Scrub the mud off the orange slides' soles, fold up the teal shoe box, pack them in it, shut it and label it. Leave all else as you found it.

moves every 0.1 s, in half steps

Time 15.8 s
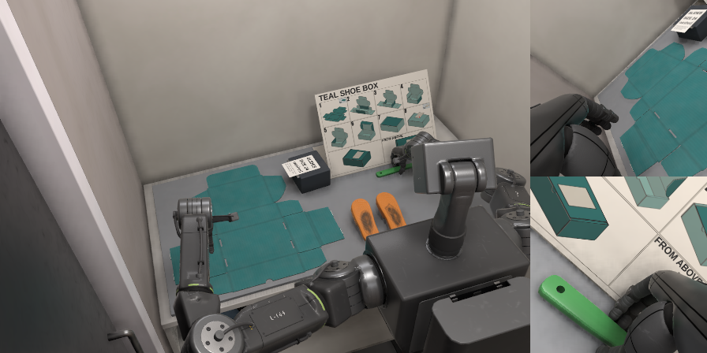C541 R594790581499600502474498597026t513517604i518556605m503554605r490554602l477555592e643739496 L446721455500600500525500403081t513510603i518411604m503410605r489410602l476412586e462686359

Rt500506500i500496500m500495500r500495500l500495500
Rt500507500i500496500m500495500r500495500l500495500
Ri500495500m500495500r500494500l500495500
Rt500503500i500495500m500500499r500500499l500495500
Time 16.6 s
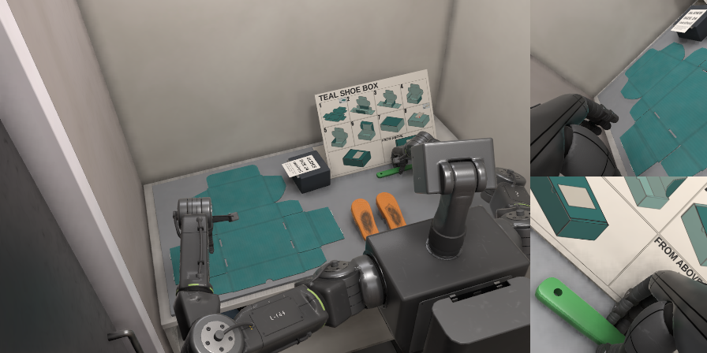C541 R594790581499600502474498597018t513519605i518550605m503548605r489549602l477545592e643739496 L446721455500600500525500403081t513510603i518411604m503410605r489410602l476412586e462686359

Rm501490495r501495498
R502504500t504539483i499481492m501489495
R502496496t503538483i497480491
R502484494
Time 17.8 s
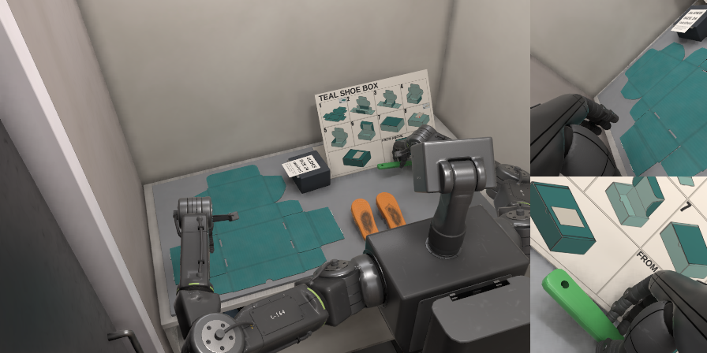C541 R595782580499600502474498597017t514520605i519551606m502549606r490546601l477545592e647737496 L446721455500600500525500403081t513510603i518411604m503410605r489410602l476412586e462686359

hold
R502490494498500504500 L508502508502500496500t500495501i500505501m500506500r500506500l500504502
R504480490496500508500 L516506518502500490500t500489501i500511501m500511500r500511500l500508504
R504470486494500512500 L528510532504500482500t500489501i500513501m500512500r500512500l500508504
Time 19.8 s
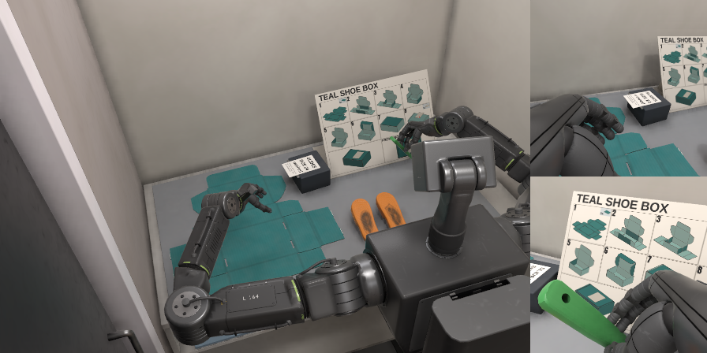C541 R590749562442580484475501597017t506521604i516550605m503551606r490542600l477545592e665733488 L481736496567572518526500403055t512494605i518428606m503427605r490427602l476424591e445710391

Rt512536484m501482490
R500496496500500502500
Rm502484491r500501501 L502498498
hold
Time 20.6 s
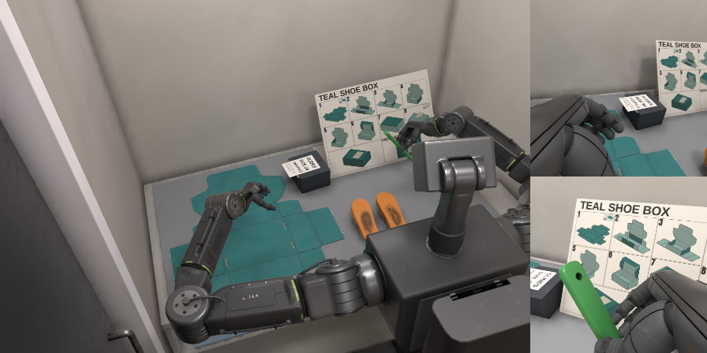C541 R588747561439577483474501597016t516521605i515552605m500547604r490541601l477545592e666734487 L484737498571568519526500403055t512494605i518428606m503427605r490427602l476424591e444712393

R468472474496500516500t498536484r500499500 L558516530506500478500
R460468468496498520500 L570518536508500472500
R456464464494500522500 L580520540508500468500
R452458460494500524500 L588522544510500466500
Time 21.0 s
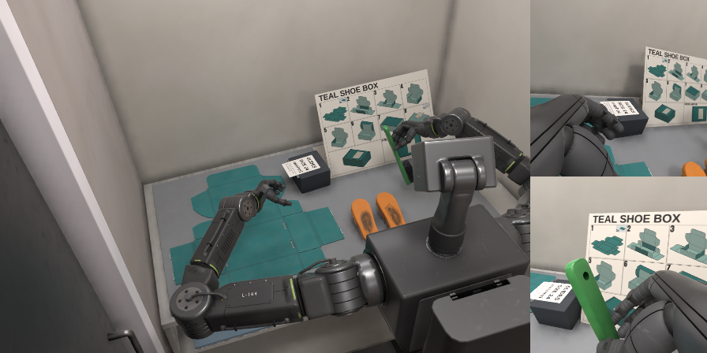C541 R581742556430569481474501597015t513521605i515552605m500547604r490540600l477545592e666735487 L496739505581555521526499403055t512494605i518428606m503427605r490427602l476424591e445719400

R450454458494500526500e498504500 L594522548510500464500
R448452458492500528500 L598522552510500462500e520568572
R446452458492498528500t499536484m504487492 L602522553510500462500
R446452458492498528500 L602522553512500462500
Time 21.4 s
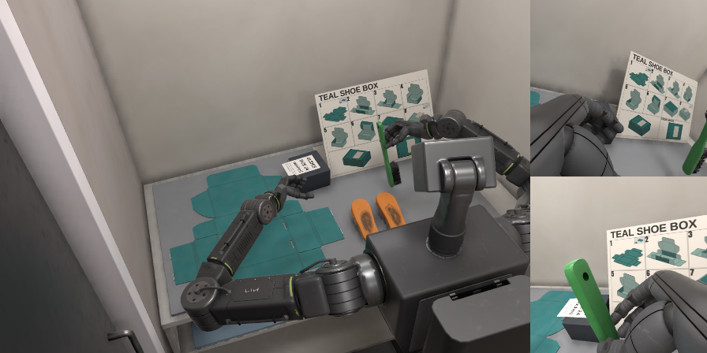C541 R572734549421557478474501597016t513521604i515552605m501547605r490540600l477545592e665736487 L512743514591536523525499403055t512494605i518428606m503427605r490427602l476424591e447731411

R448454458494500528500 L600520552510498462500
R450456458494500528500 L594522548510498464500
R452458458494500526500 L590520546510498464500
R456460462494500522500 L580520540508500468500
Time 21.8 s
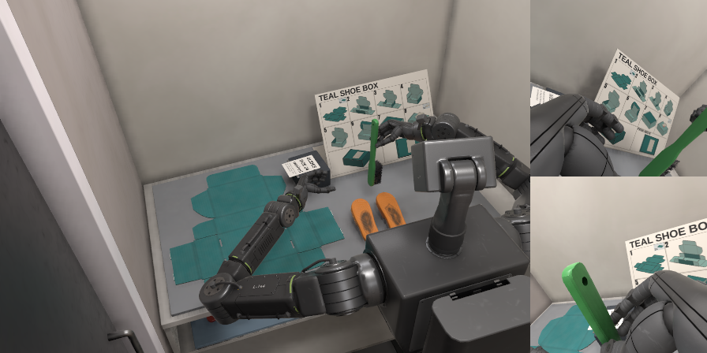C541 R563726542413544476474501597016t509522604i516552605m500549605r490540600l477545592e663738488 L528745522596514525525500403055t512494605i518428606m503427605r490427602l476424591e455743422

R462464464494500520500 L570518538508500472500
R470472472496500516500t503535485m504484491 L556516530506498478500
R476478476496498514500 L544512524504498482500
R484486486 L526508514
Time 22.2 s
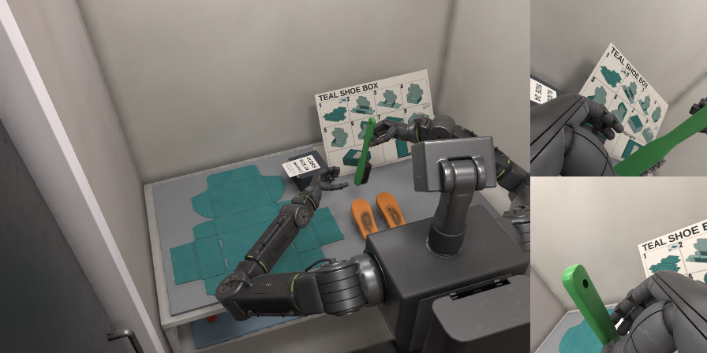C541 R558722538410535475474501596016t508522604i516551605m501549605r490540600l477545592e661739488 L537748528597501525525500403055t512494605i518428606m503427605r490427602l476424591e463752429

hold
R498496496500500502500t506534485
R500498496
hold
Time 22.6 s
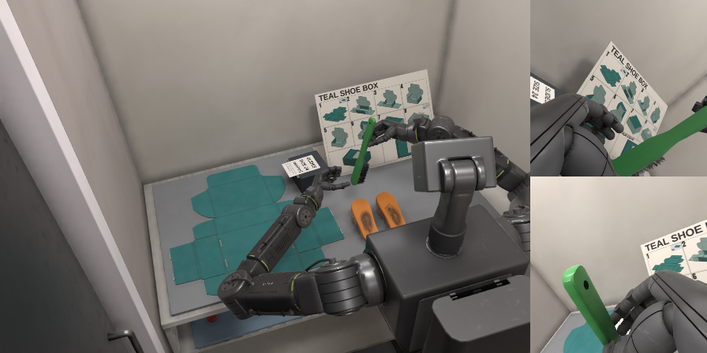C541 R557721538409534475474501596016t507522604i516551605m501549605r490540600l477545592e660740488 L538748529597500525525499403055t512494605i518428606m503427605r490427602l476424591e464752431

hold
Rt507535485
L502498496
L504496494
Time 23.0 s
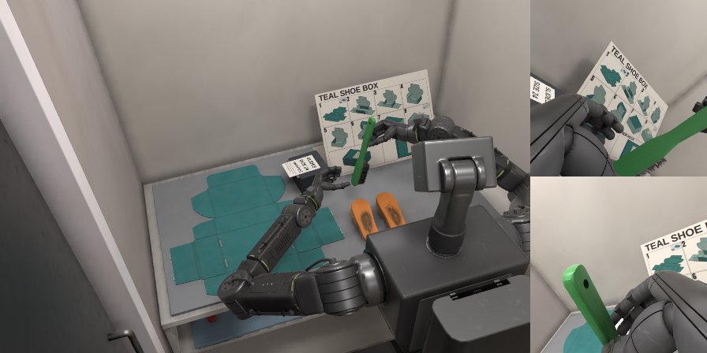C541 R557721538409534475474501596016t508522604i516551605m501549605r490540600l477545592e660740488 L538748529597500525525499403055t512494605i518428606m503427605r490427602l476424591e464752431

hold
hold
Rt508535485
hold
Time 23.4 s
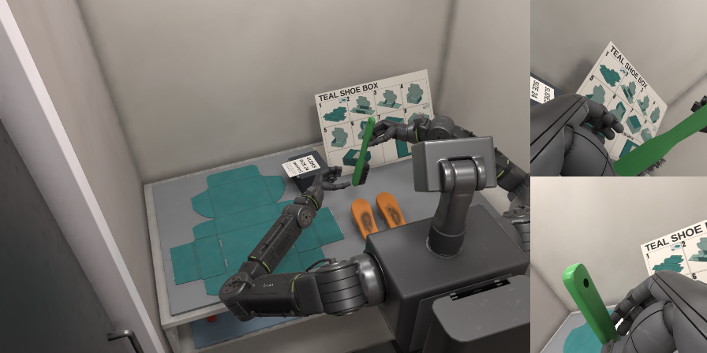C541 R557721538409534475474501596016t510521604i516551605m501548605r490540600l477545592e660740488 L538748528597500525525499403055t512494605i518428606m503427605r490427602l476424591e464753430

hold
E507500
E523500
E539500
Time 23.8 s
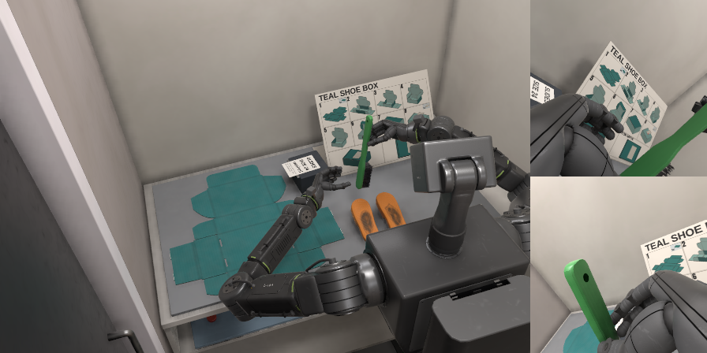C541 R557721538409534475474501596016t513521605i516551605m502547605r490540600l477545592e660740488 L538748528597500525525499403055t512494605i518428606m503427605r490427602l476424591e464753430

E540500
Rt502536484m503486492
hold
hold
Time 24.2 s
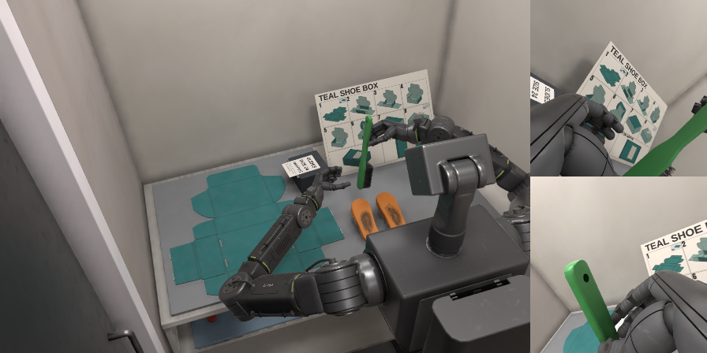C541 R557721538409534475474501596016t512521604i515551605m501547604r490540600l477545592e660740488 L538748528597500525525499403055t512494605i518428606m503427605r490427602l476424591e464753430

hold
hold
hold
hold
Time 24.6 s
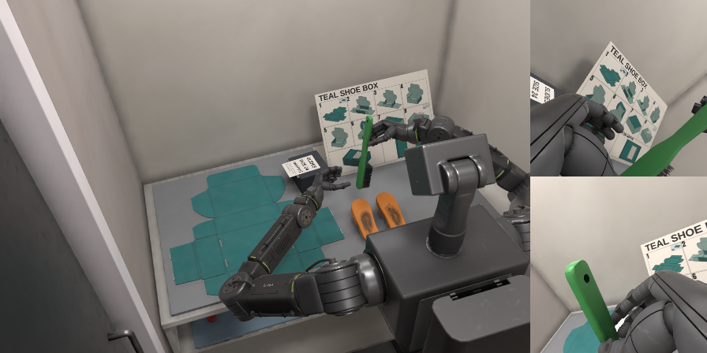C541 R557721538409534475474501596015t511521604i515551605m500547604r490540600l477545592e660740488 L538748528597500525525499403055t512494605i518428606m503427605r490427602l476424591e464753430

L516498499495502505500i500499500r500503500l500504500
L528498501488500512500t501491500i500503500m500502500
L538500505481500515500t500498500i500501500r500502500l500502500
L539502509481498515500t501493500i500503500m500503500r500501500
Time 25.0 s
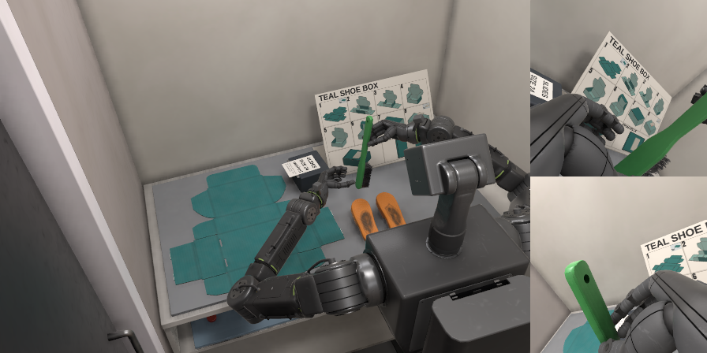C541 R557721538409534475474501596015t511521604i515551605m500547604r490540600l477545592e660740488 L543748529597508524525494403049t513490605i518429606m503428605r490429602l477428592e469758431

Rt502535484m504486491 L539502509486498512500t501483497i500510499m500507499
L537502509t500498500i500501500m500501500
L535502506t499507500
L533502506t499511501
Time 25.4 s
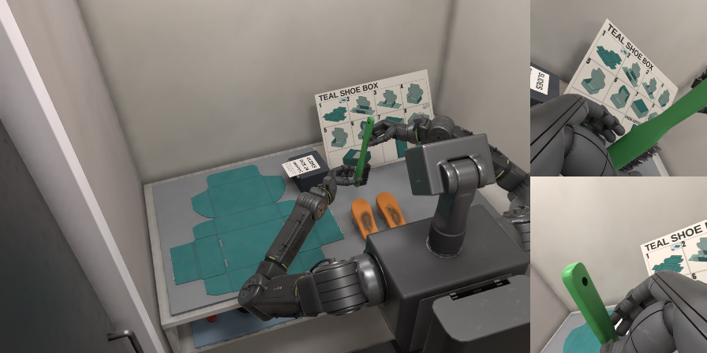C541 R557721538409534475474501596016t510521604i516551605m502547604r490540600l477545592e660740488 L549749531596513524526491404044t512488604i518431606m503430605r490430602l476428592e475762435

Rt504535485m502486492 L528500505
L522500504
L514500502
hold
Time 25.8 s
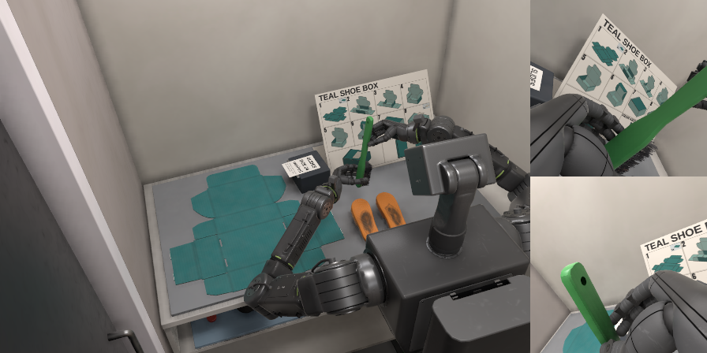C541 R558721538409534475474501596016t510521604i516551605m502547604r490540600l477545592e660740488 L552749532596513525526491404048t512491605i518430606m503430605r490430602l476428592e479764436

hold
hold
hold
Lt500494500i500504500m500505500r500505500l500505500
hold
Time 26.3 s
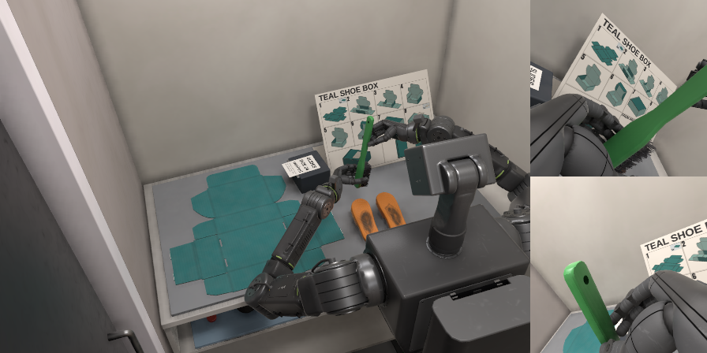C541 R558721538409534475474501596016t510521604i516551605m502547604r490540600l477545592e660740488 L552749532596513525526491404044t512488605i518432606m503432605r490432602l477431592e479764437

Li500505500m500505500r500505500l500505500
Lt500496500i500505500m500501500r500505500l500505500
Lt500496500i500506500m500499500r500505500l500505500
R498498498502500500500 Lt500496500i500501500r500505500l500505500
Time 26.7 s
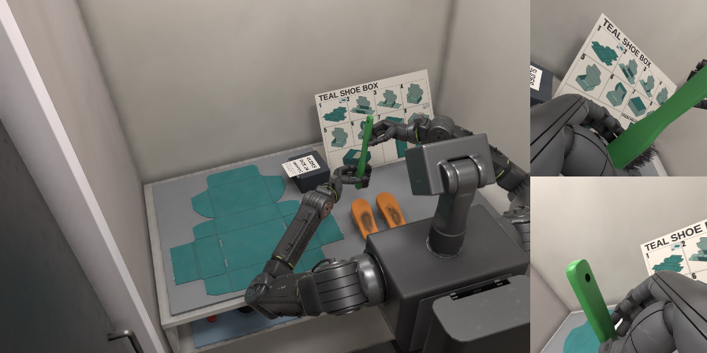C541 R558721538409534475474501596016t511521604i516552605m502547604r490540600l477545592e660740488 L552749532596513525526491404035t512483605i518437606m503433605r490438602l476437592e479764437

Rt503535485i501477489 Lt500496500r500505500l500505500
Lt500495500r500501500l500505500
Lt500495500l501505500
Lt500495500l501505500
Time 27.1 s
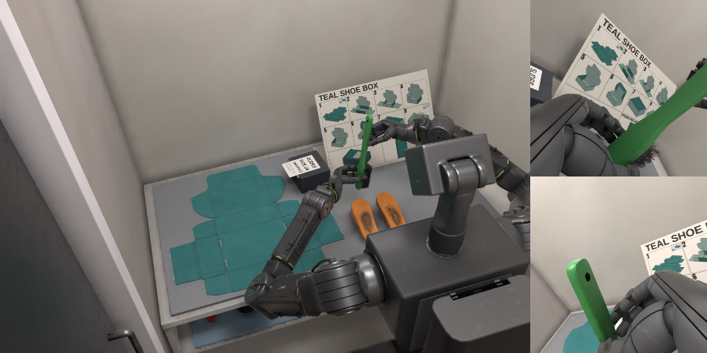C541 R557721538409534475474501596015t512521605i516551605m502546604r490540600l477545592e660740488 L552749532596513525526491404031t512479605i518436606m503433605r489439603l477443592e479764437

Lt500499500i500502500m500501500l500497500
Lt501486496i500509498m500504499r500503499
Lt503473489i500516496m500508498r500504499
Lt504466483i499520494m500510497r500506499
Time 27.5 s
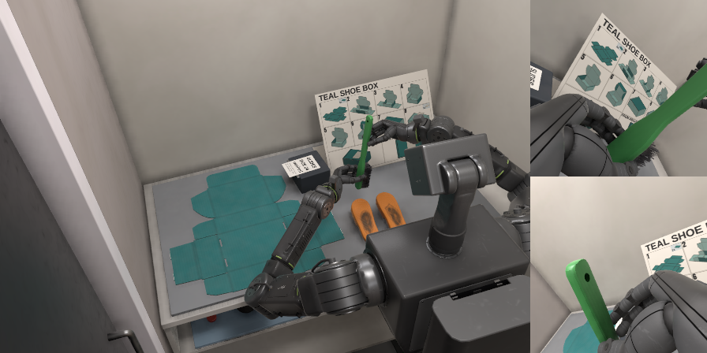C541 R557721538409534475473501596016t512521605i516551605m502547604r490540600l477545592e660740488 L552749532596513525526491404024t513475604i518438605m503437604r489438602l476440592e479764437

Lt504469484m500507498l500501500
Lt504469484i499522493m500508498r501507498l501502500
Lt504469485r501508498
Ll500502500
